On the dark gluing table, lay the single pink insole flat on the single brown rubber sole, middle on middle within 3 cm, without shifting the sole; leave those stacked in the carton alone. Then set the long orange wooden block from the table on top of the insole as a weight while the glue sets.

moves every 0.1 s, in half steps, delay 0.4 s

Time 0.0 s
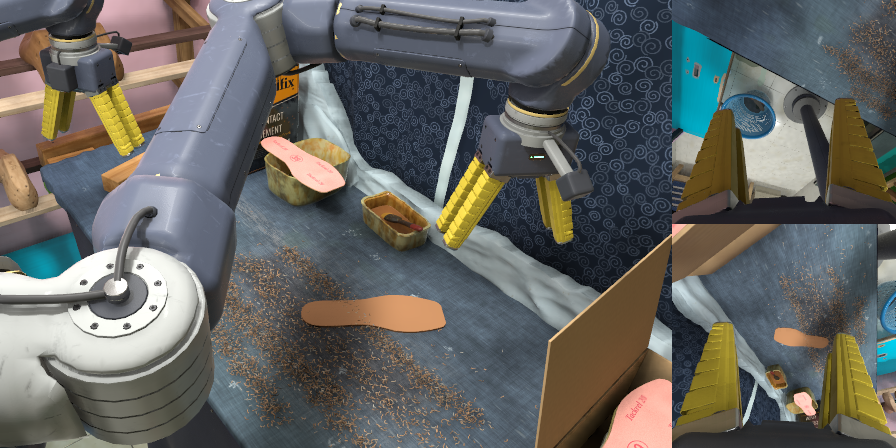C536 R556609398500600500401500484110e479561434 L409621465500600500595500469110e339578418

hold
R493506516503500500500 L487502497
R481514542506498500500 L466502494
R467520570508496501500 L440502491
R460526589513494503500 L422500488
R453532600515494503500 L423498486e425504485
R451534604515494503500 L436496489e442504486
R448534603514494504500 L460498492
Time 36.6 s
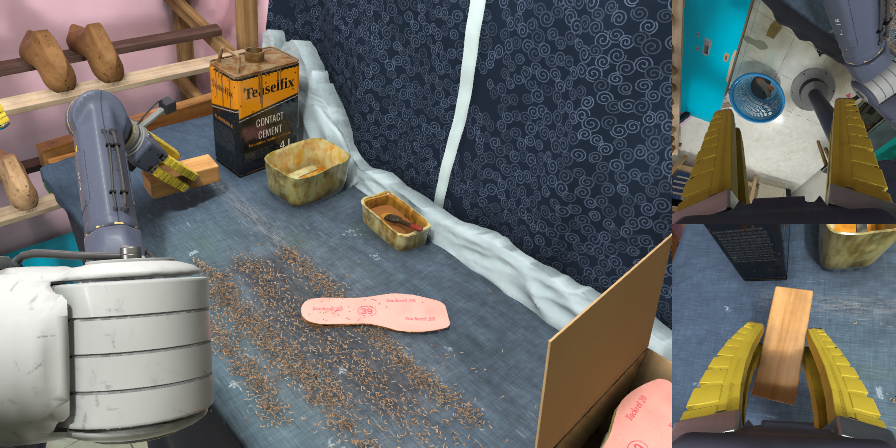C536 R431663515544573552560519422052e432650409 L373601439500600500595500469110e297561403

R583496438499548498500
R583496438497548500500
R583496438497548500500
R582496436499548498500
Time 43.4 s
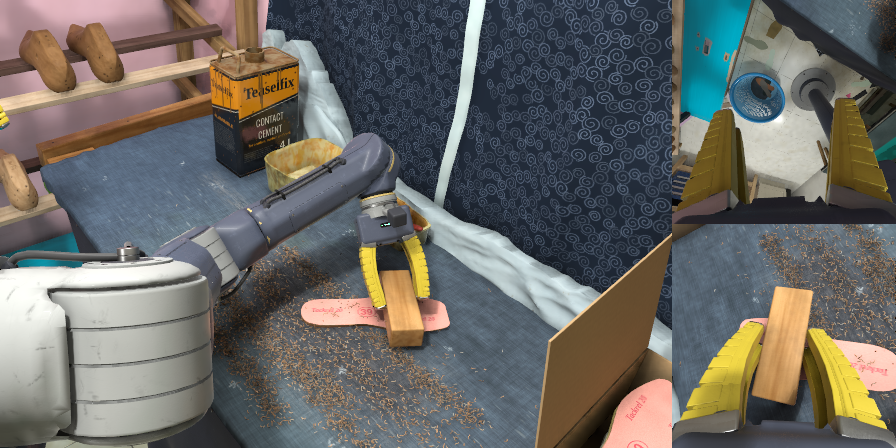C536 R536673437525573437403518482053e456644419 L373601439500600500595500469110e297561403

hold
hold
hold
hold
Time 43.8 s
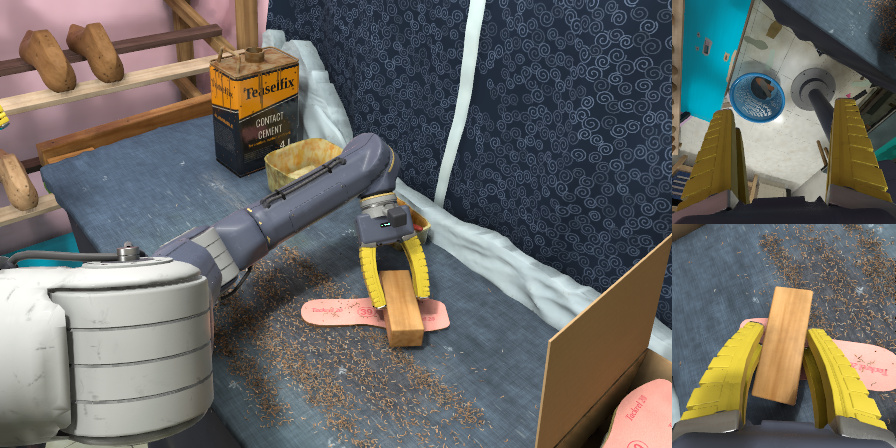C536 R536673437525573437403518482053e456644419 L373601439500600500595500469110e297561403

hold
hold
hold
hold
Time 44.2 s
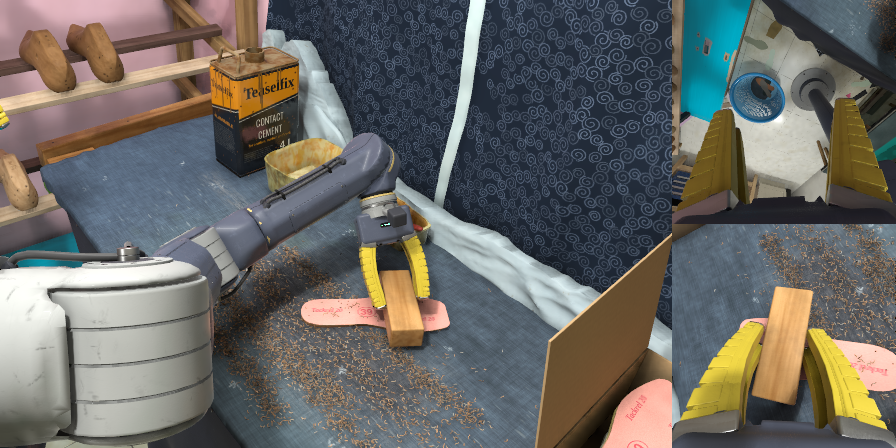C536 R536673437525573437403518482053e456644419 L373601439500600500595500469110e297561403

hold
hold
R500504500502500499515
R500504500502500499512
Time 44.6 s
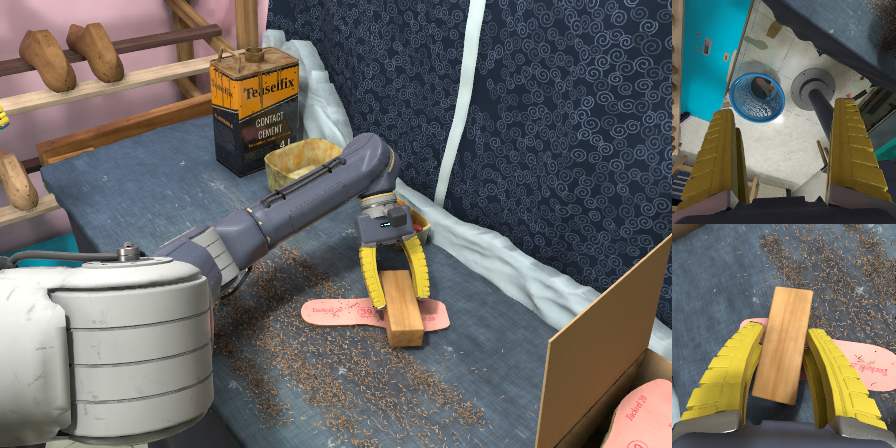C536 R536673437525573437403518482053e456644419 L373601439500600500595500469110e297561403

hold
hold
hold
hold
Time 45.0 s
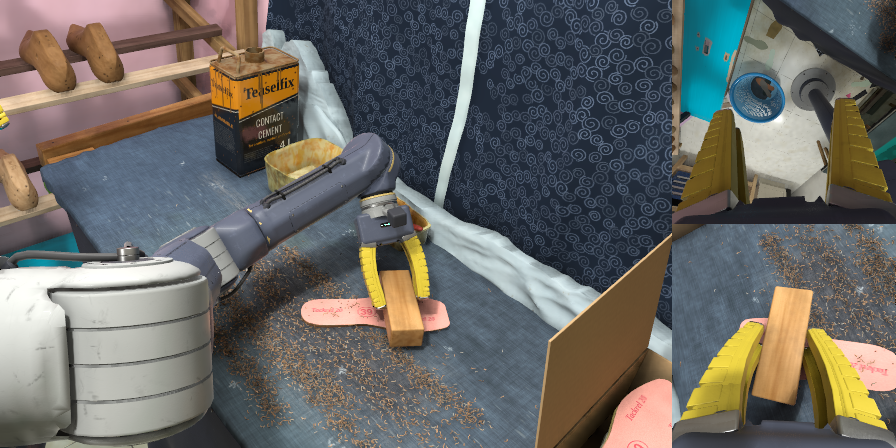C536 R536673437525573437403518482053e456644419 L373601438500600500595500469110e297561403

hold
hold
hold
hold
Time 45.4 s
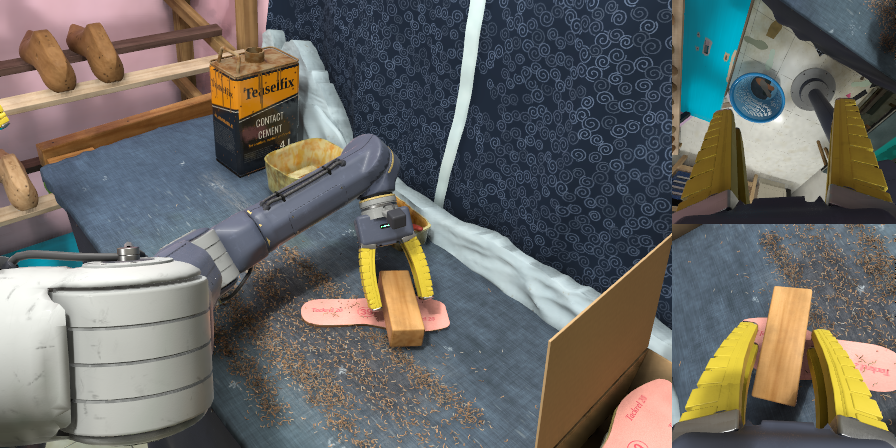C536 R536674437526573437403519482066e456645419 L373601439500600500595500469110e297561403

hold
hold
hold
hold
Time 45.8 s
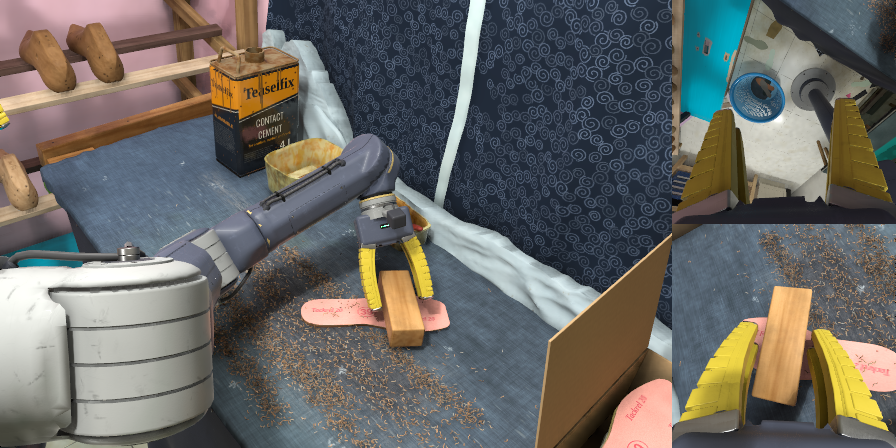C536 R536674437526573437403519482066e456645419 L373601439500600500595500469110e297561403

hold
hold
hold
hold
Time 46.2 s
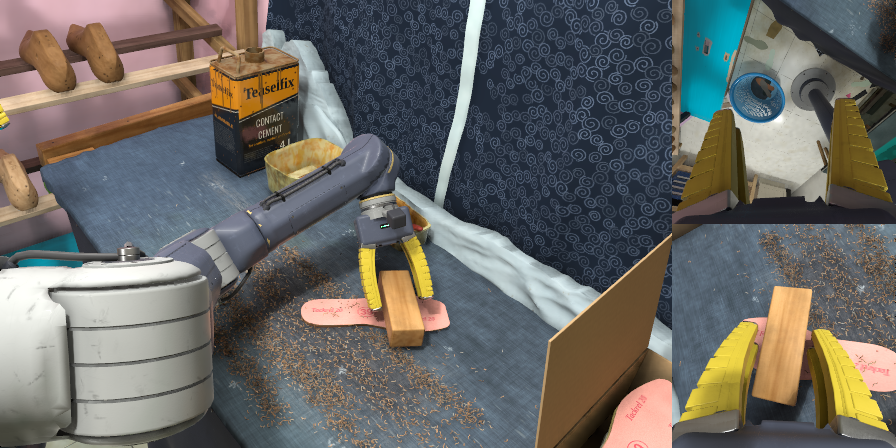C536 R536674437526573437403519482066e456645419 L373601439500600500595500469110e297561403

hold
hold
hold
hold
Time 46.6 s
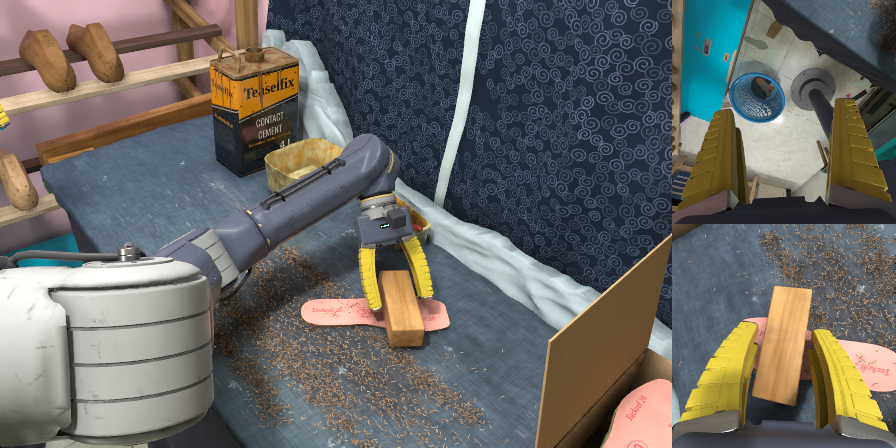C536 R536674437526573437403519482066e456645419 L373601439500600500595500469110e297561403

hold
hold
hold
R498484501500500500505
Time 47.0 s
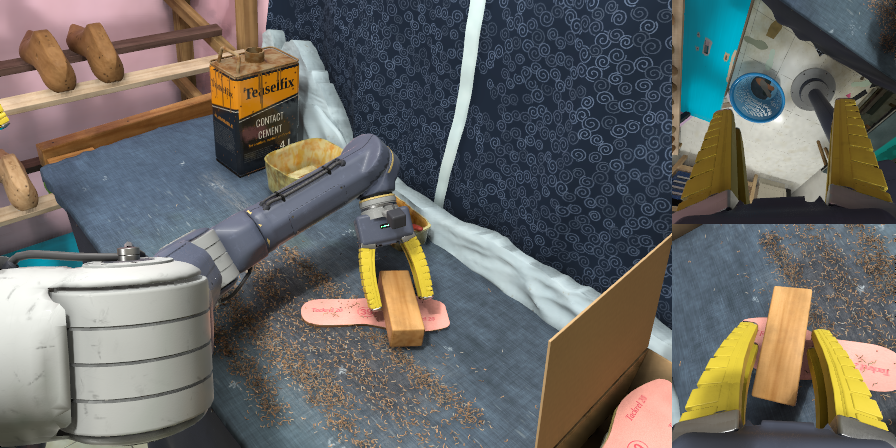C536 R536674437526573437403519482066e456645419 L373601439500600500595500469110e297561403

R498466504500500500518
R498442507
R499426511498500501528
R497408521
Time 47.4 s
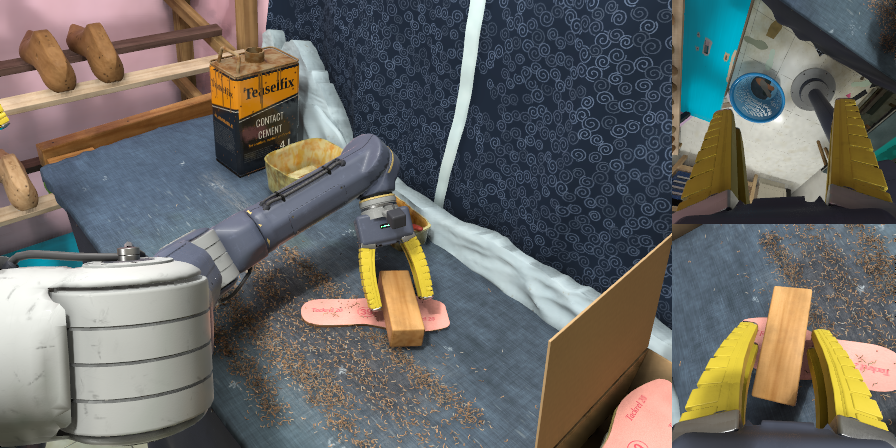C536 R536674437526573437403519482066e456645419 L373601439500600500595500469110e297561403

R495404531500502500514
R490414532
R491434526
R494464515
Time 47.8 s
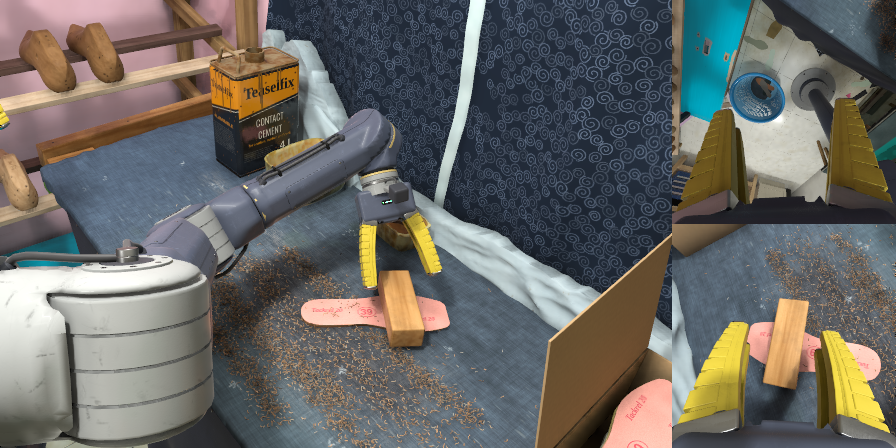C536 R535661439525573437403518482092e454637423 L373601439500600500595500469110e297561403

R498488507
R500500500
R500500500
hold
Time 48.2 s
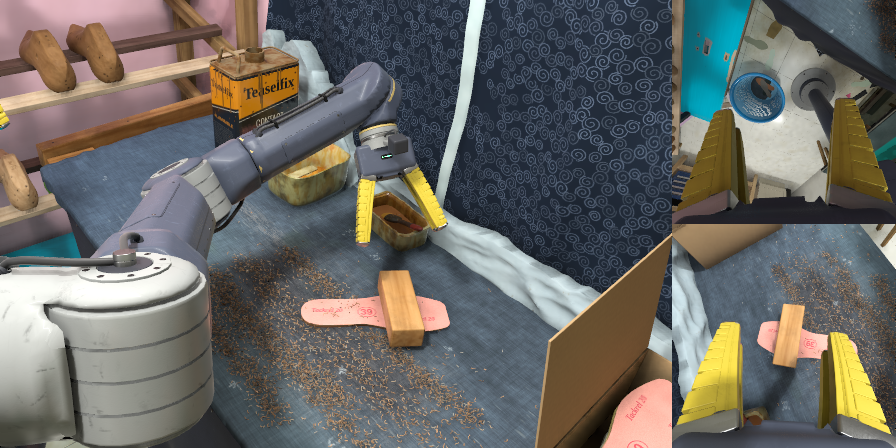C536 R534644445525574437403518483100e453622430 L373601439500600500595500469110e297561403

hold
hold
hold
hold
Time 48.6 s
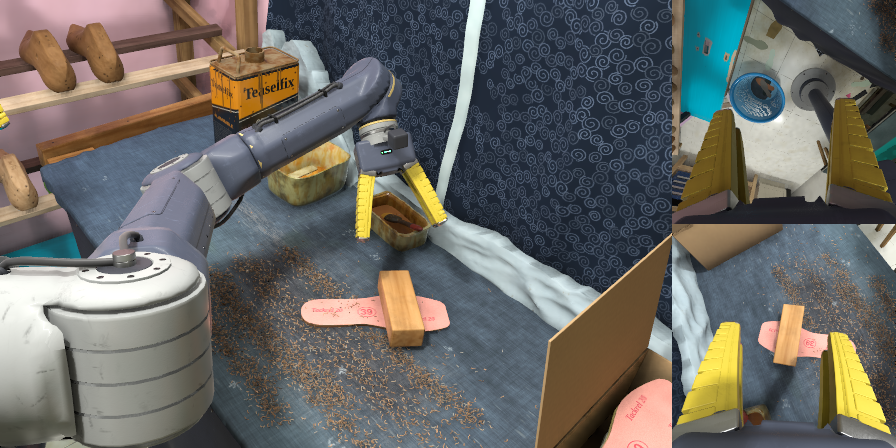C536 R534644445525573437403518483100e453621430 L373601439500600500595500469110e297561403

hold
hold
hold
hold
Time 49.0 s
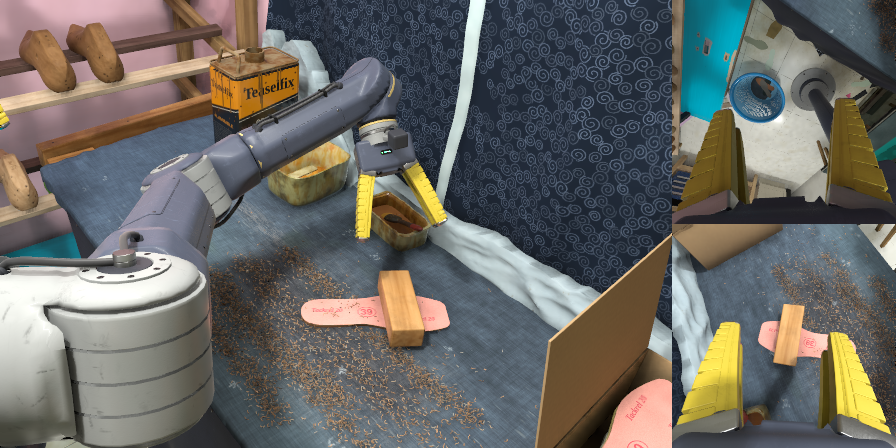C536 R534644445525573437403518483100e453621430 L373601439500600500595500469110e297561403

hold
hold
hold
hold
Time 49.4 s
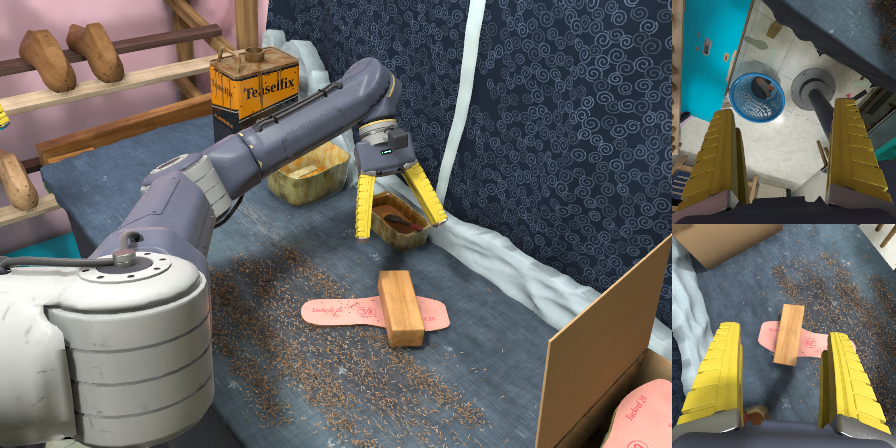C536 R534644445525573437403518483100e453621430 L373601439500600500595500469110e297561403

hold
hold
hold
hold
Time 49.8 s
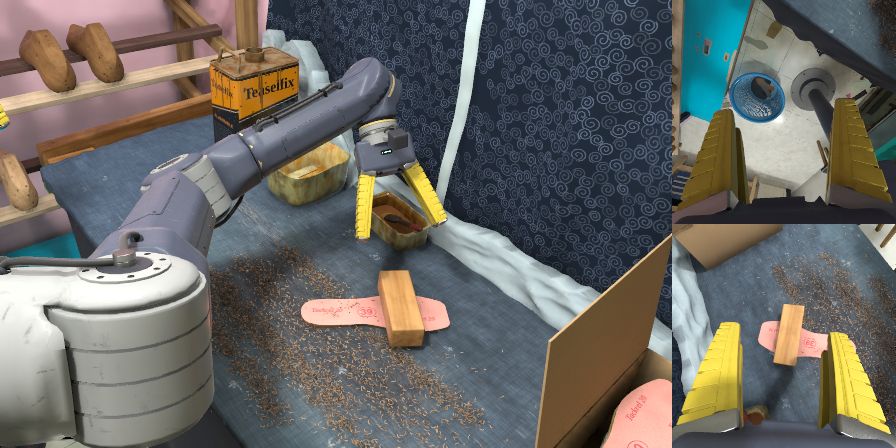C536 R534644445525573437403518483100e453621430 L373601439500600500595500469110e297561403

hold
hold
hold
hold
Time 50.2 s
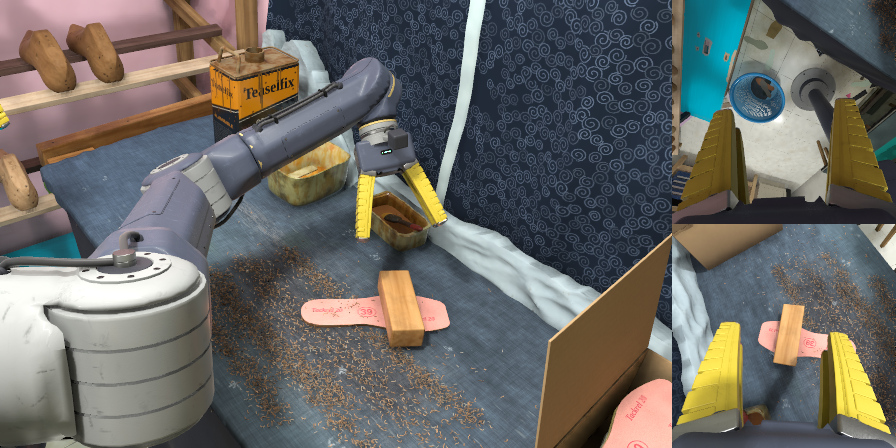C536 R534644445525573437403518483100e453621430 L373601439500600500595500469110e297561403

done
